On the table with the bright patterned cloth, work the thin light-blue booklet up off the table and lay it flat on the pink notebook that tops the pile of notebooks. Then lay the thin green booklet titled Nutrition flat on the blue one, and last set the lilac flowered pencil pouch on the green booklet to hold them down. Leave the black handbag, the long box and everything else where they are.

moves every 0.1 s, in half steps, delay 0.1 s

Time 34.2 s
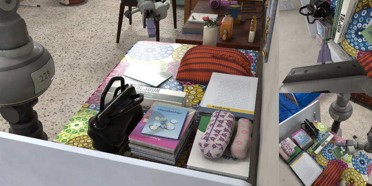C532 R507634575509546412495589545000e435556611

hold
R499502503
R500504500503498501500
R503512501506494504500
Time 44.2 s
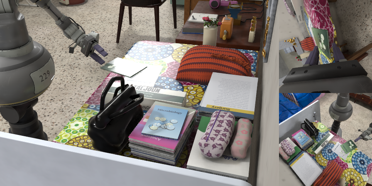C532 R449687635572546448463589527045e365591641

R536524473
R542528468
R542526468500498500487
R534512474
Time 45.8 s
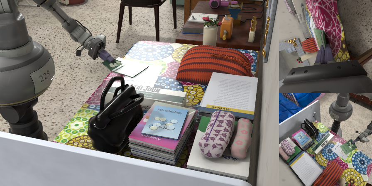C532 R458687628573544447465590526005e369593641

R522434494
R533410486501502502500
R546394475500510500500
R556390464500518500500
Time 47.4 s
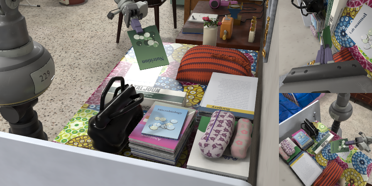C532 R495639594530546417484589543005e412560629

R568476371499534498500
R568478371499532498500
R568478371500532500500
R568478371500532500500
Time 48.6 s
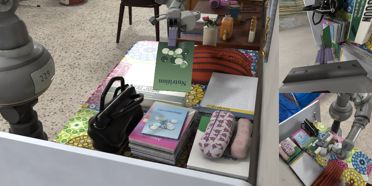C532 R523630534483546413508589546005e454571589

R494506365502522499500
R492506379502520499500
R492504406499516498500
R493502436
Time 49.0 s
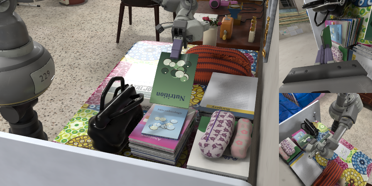C532 R522631513472547416514588545005e460574575

R496500464
R497500484500502500500
hold
hold
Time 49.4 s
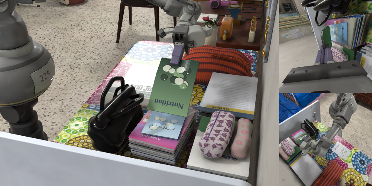C532 R522632505469547417517588544005e462576569

hold
hold
R497510495
R493526490
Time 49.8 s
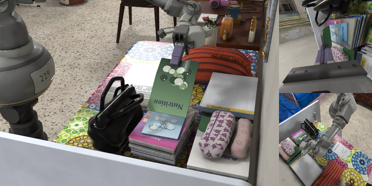C532 R522632504469548418517588544005e462576569

R488554479
R481576471
R478592464
R477596462
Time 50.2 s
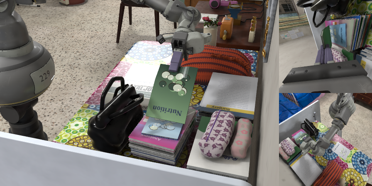C532 R520638502468547418517588544005e462579568

R478594464
R481588467
R484574472
R488560479500500500520
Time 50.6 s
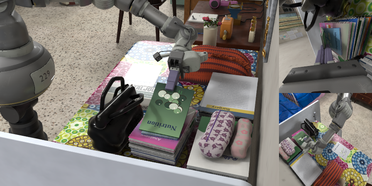C532 R517653496468547418517588544005e463587565

R491540487
R495524494
R498510496
hold
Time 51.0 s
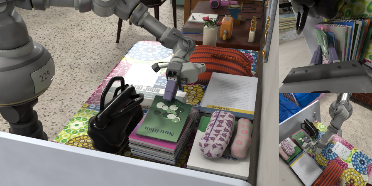C532 R515661494468547418517588544025e463593563

hold
hold
hold
hold
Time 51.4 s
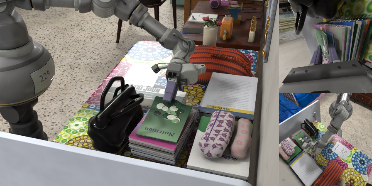C532 R515661493468547418517588544025e463593562

R503498512
R509496522
R518494540502498499500
R524486548503494501509
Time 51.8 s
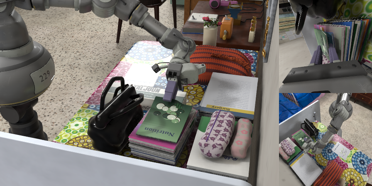C532 R516661495468547418517588544025e463593563

R535472545506482504500
R541456533511472504516
R545448518514462506500e495424549
R545448505516458505505
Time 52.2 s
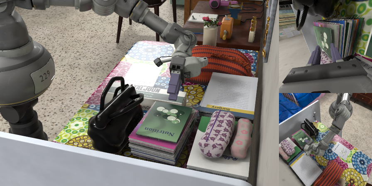C532 R521658501473549417513587547041e462591566

R541458489517454507500
R540470473517454507505
R535482463519452506500
R533490455519452506505
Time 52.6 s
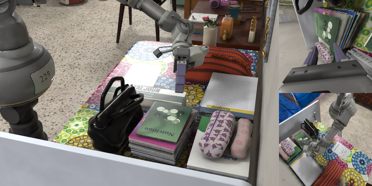C532 R527651501491556417497583556051e461578571

R533494453519452506500
R532494451519454506505
R532494451516454505500
R531494454518454505505
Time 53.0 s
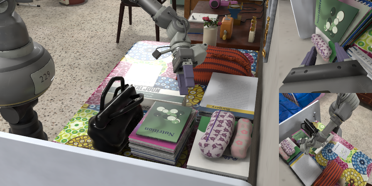C532 R533650493509563423479577561061e461569568

R530494452518452505500
R530496452519452506505
R528496453519452506500
R529494455519454506505
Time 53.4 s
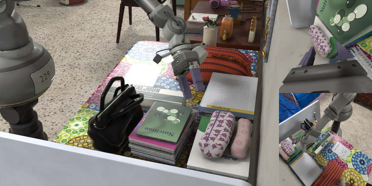C532 R537649486524571433461570560071e461561558

R529494455519454506500
R529494455519454506505
R528494453519454506500
R529492455518452505505
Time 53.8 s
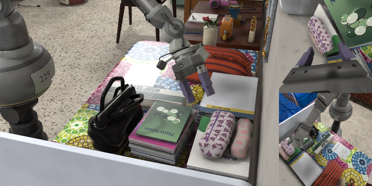C532 R542649479536578448444562555081e459555541

R526496454518454505500
R527504455518456505500
R524520457516460505500
R521538461515466504500
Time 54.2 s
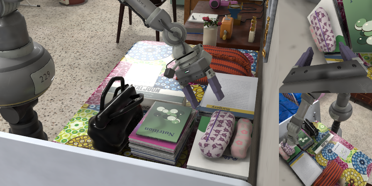C532 R546649473544583465430556544086e454555519

R514542469513474503500
R508540476509482500500
R505526487
hold
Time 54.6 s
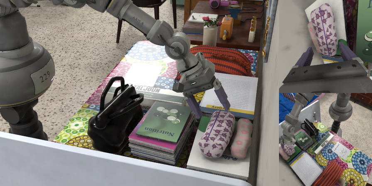C532 R549654468546586478422551536086e450566505

hold
hold
hold
R503508501
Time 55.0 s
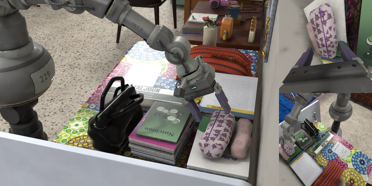C532 R550656467547586480422551535086e450568503

R507518501
R514532502
R521542501500502500500
R521546498
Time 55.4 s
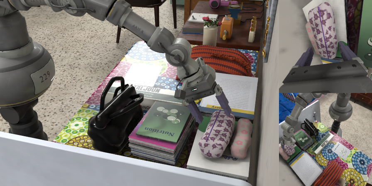C532 R550658467547586480422551535086e451571504

R524544495
R523540493
R519536493500500500486
R511526495
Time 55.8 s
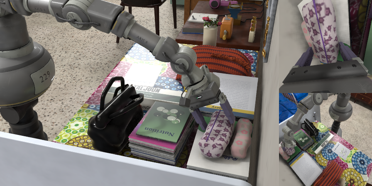C532 R554665466547586480422551536086e453584506

R505518496500500500475
hold
R502508499
hold
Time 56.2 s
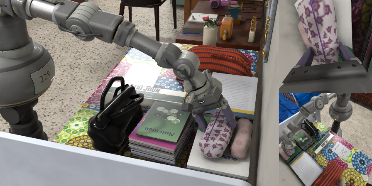C532 R555668466547586480422551536078e453593508

hold
hold
hold
hold
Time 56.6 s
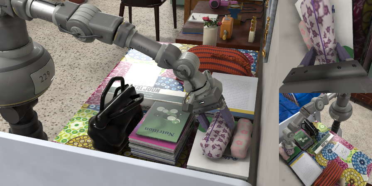C532 R556668466547586479422551536065e454594509

R498506501
R498506501500500500496
hold
hold
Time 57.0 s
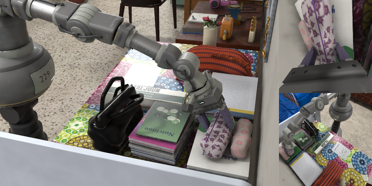C532 R556669466547586479422552535064e454594509

hold
hold
R496494502
R493480504
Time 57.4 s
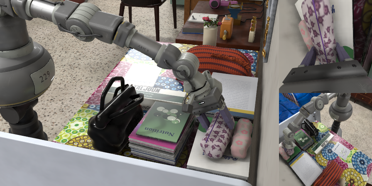C532 R556669465548585479422552535063e453593508

R481456507502500504500
R468432511503502505500
R443420519506504513500
R418418527509508518500
